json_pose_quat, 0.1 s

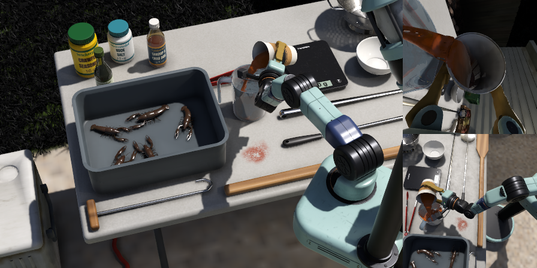R 440 -368 207, 33 -91 -23, -22 -31 92, 69. Camera -122 927 1617, 34 -52 -78, -86 -51 -3
{"arm": {"position": [0.440, -0.368, 0.207], "rotation": [0.587, 0.784, 0.012, 0.205], "gripper": 0.069}}

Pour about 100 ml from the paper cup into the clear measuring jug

{"arm": {"position": [0.441, -0.367, 0.208], "rotation": [0.595, 0.778, 0.018, 0.199], "gripper": 0.067}}
